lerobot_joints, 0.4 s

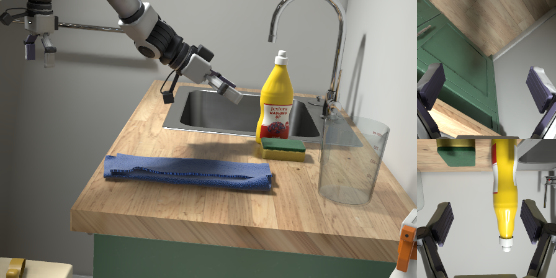R joints 132 -11 84 -91 -32 124, 774 -274 128, 70 -50 -50, 58 81 0, 82. L joints 147 0 97 0 -50 0, 563 249 107, 0 0 -100, 0 100 0, 96. Torso joints 606. Camera -123 -1124 412, 66 68 -31, 73 -68 9
{"right_j1.pos": 131.7, "right_j2.pos": -10.9, "right_j3.pos": 84.3, "right_j4.pos": -91.3, "right_j5.pos": -31.8, "right_j6.pos": 124.0, "right_grip.pos": 85, "left_j1.pos": 146.9, "left_j2.pos": 0.0, "left_j3.pos": 97.1, "left_j4.pos": -0.1, "left_j5.pos": -49.7, "left_j6.pos": 0.1, "left_grip.pos": 100, "t1.pos": 606.1}

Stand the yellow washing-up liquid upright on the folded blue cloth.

{"right_j1.pos": 125.2, "right_j2.pos": -12.8, "right_j3.pos": 77.4, "right_j4.pos": -103.8, "right_j5.pos": -39.0, "right_j6.pos": 134.1, "right_grip.pos": 85, "left_j1.pos": 146.9, "left_j2.pos": 0.0, "left_j3.pos": 97.1, "left_j4.pos": -0.1, "left_j5.pos": -49.7, "left_j6.pos": 0.1, "left_grip.pos": 100, "t1.pos": 606.1}
